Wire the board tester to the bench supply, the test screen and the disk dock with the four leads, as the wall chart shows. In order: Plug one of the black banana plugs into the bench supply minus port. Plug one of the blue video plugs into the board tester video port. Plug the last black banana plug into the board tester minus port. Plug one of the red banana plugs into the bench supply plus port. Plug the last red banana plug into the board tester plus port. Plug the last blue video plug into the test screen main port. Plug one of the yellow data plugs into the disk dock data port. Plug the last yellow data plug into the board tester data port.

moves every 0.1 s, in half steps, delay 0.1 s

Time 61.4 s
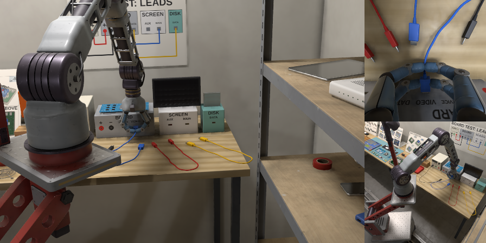C519 R449654652500600500400500492000t519492631i518506632m482515631r482484631e438513601

R500498508
R500498510t500517486
R501498513
R501498513
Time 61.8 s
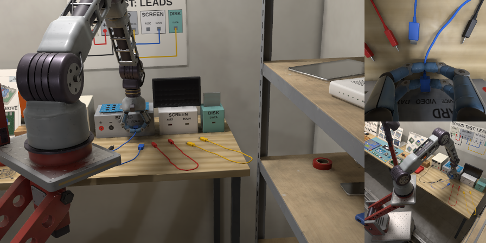C519 R449654653500600499400500492000t519492631i518506632m482515631r482484631e438514601

R501498515
R501498515
R501498515
hold
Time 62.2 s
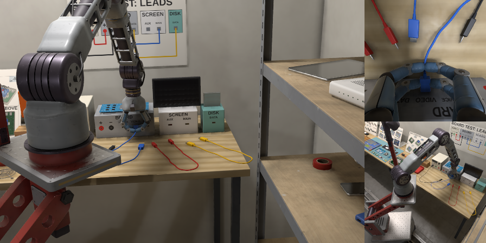C519 R449655654500600499400500492000t519492631i518506632m482515631r482484631e438515601

hold
R501498506
R502498500
R500498498
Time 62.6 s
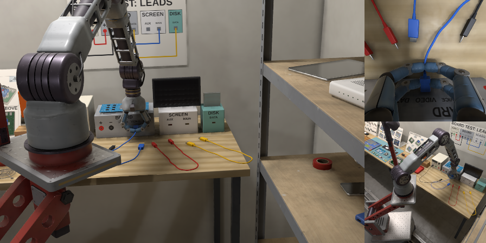C519 R449655654500600500400500492000t519492631i518506632m482515631r482484631e438514601

R501498496
R501498496
hold
hold
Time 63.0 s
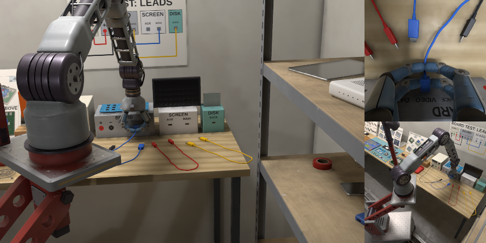C519 R449654654500600500400500492000t519492631i518506632m482515631r482484631e438514601

R500498500
R500500502i500474478r500527481
Rt500509491i500484486m500481487r500520487
R501498502t500494497i500504495m500497495r500504495
Rt500483500i500519499m500510499r500491499
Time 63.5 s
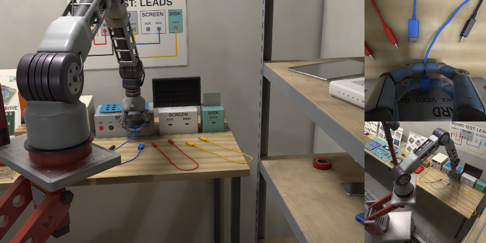C519 R449654654500600500400500492000t519491629i518506630m482515631r482484631e438514601

Rt500481502i500522501m500512500r500489500
Ri500519502m500512500r500488500
Rt500495500i500508500m500506500r500495500
Ri500501500m500501500r500499500
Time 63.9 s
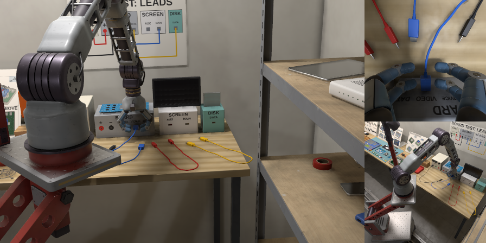C519 R449654654500600500400500492039t519473631i518528631m482528630r482473630e438514601

hold
Rt500501500
R500498500
R499480498
R496460491500502500500t500502500i500498500m500499500r500501500
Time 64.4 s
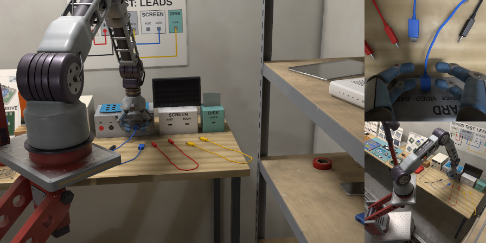C519 R449653654500600500400500492037t519474631i518526631m482527630r482473630e438513600

R476452470500512500500t500504500i500495500m500495500r500505500
R456458444500524500500t500504500i500495500
R438476425500534500500t500503500i500495500m500495500r500505500
R433496420500538500500t500503500m500496500r500504500
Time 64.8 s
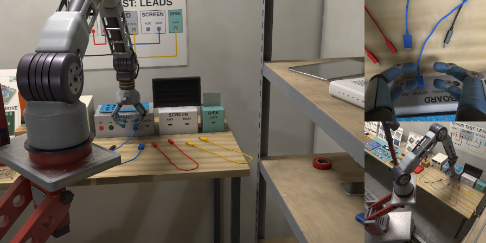C519 R441645644500600501400500507028t519478631i518521631m482522630r482478630e433502594

R431514420498538501500
R434518423498536501500t500500499i500497499m500497499r500503499
R447520436500530500500t500504497i500490496m500490496r500510496
R462516454500522500500t500501500i500500501m500500501r500500501
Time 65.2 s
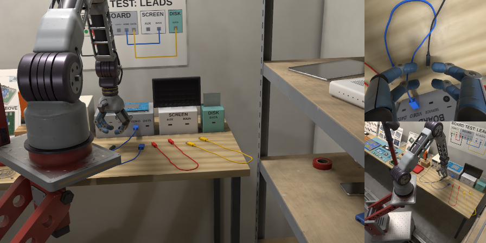C519 R428648628500600500405500532021t519480630i518517629m482517629r482483629e425498592

R481510477i500503501
R492504492i500505502m500505502r500495502
hold
R500500500
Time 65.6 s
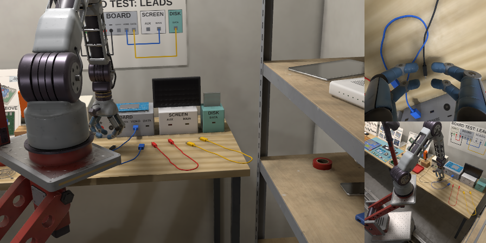C519 R426649625500600500407500536023t519481631i518519630m482519631r482481631e424498592

R502502500
R502514500
R502530499500496500500
R502552499500492500500
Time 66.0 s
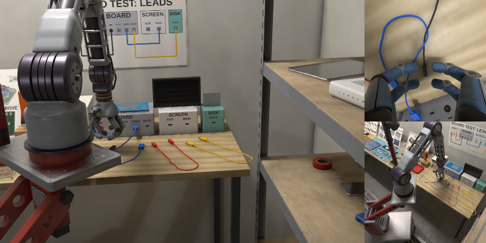C519 R426652625500600500406500535023t519480631i518519631m482520631r482481631e424500594

R502566499500490500500
R500562498
R500542500
R500520500
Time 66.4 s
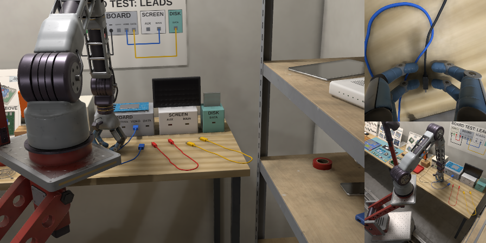C519 R426664625500600500405500531023t519480631i518519631m482520631r482481631e425510600

hold
hold
Rt500502501i500498500m500498500r500502500
Rt500505500i500495500m500495500r500505500
hold
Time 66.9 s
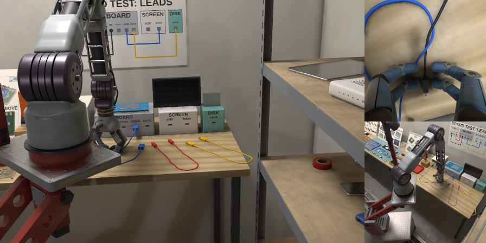C519 R427664625500600500405500531019t519482631i518517631m482518631r482482631e425510601

Rt500504500i500495500m500495500r500505500
Rt500503500i500495500m500495500r500505500
Rm500495500r500505500
Rt500503500i500497500m500499500r500501500
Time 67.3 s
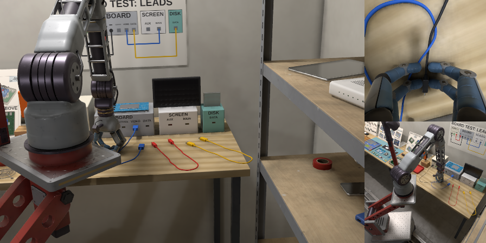C519 R426664625500600500405500531009t519487630i518512631m482513631r482487631e425510601

Rt500501501i500499500
R500500500t500505497i500490495m500488494r500512494
R499490504500498500500t500511493i500481488m500479487r500521487
R498478508500494500500t500514491i500479485m500476484r500524484
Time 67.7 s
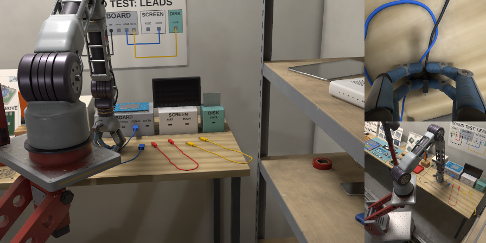C519 R426664625500600500405500531000t519491629i518505628m482511630r482488630e425510600

R498462518500482500500t500510494i500485490m500479487r500521487
R499456529500472500500t500506497i500491495m500485492r500516492
R498462545500466500500t500502499i500495498m500489495r500511495
R495478556500464500500i500496499m500491496r500510496
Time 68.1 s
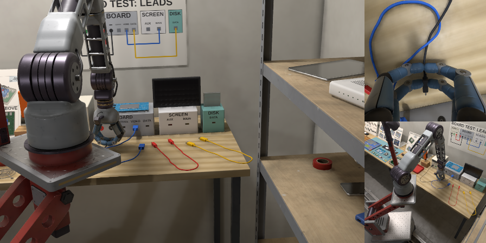C519 R426656631500600500401500514000t519491629i518506629m482511631r482488631e424505597

R493490562500464500500t500501500i500498499m500492497r500508497
R496496561500470500500i500499500m500493498r500507498
R496500550500482500500t499500500m500494498
R498500534r500506498
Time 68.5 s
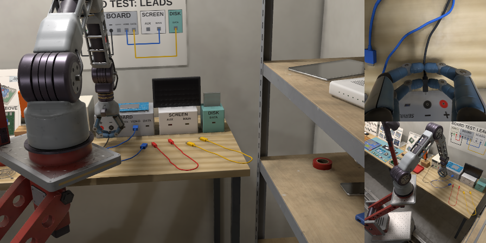C519 R425655643500600500400500493000t519491630i518506630m482511632r482488632e423508599

R498500518t500499500i500499500m500495497
Ri500501500
Rt500499501i500504501m500498498r500502498
Ri500505501r500503498
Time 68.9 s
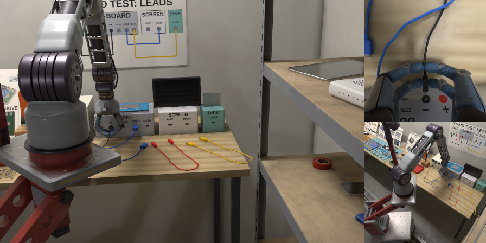C519 R424655645500600500400500493001t518490630i518507630m482512632r482488632e422509600

Rr500503498
Ri500501500m500497498r500504497
Rm500496498
Rr500504497
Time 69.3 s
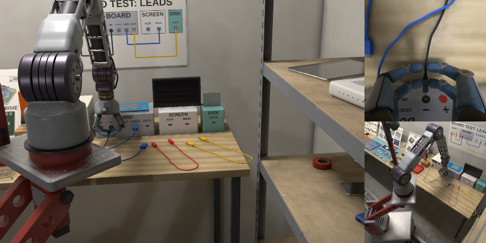C519 R424655645500600500400500493005t518490631i518510631m482512632r482488631e422509600

Rm500495498r500505498
Rm500495497r500505498
hold
Rm500494497r500506497
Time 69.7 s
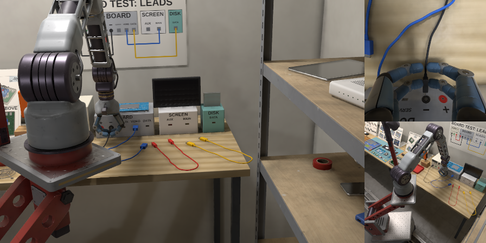C519 R424655645500600500400500493005t518490631i518510631m482512631r482488631e422509600

Rm500494497
R500500500500498500500
R501500506500496500500m500493497r500507497
R502500511500494500500
R501502513500494500500
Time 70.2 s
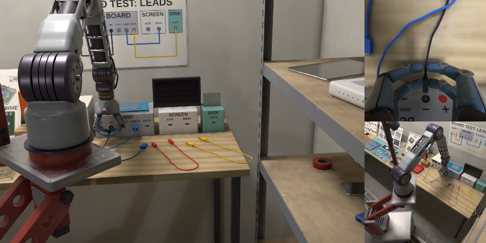C519 R425655646500600500400500491005t518490631i518510631m482512631r482488631e422509600

R500502510
R500500510m500492496r500508496
R500500510
R500500510m500491496
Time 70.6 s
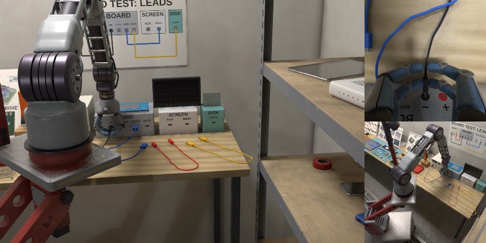C519 R425655648500600500401500489005t518490631i518510631m482512631r482488631e422510601

R500500510t500502500i500498500m500495498r500504498
R500498508t500505500i500495500m500498499r500502499
R501498506i500495500m500499499r500501499
Rt500504500i500496500
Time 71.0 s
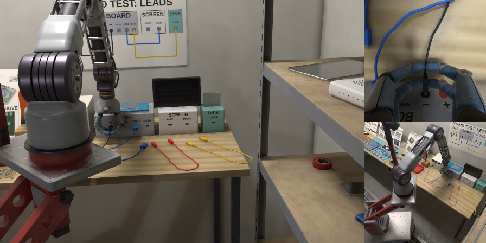C519 R424655650500600500401500489000t518493631i518507631m482513632r482488631e422511601

R500500502t500503497i500494496m500491495r500509496
Rt500509493i500485489m500482489r500518490
Rt500514488i500478481m500474482r500525482
Rt500515488i500477481m500473480r500527480
hold
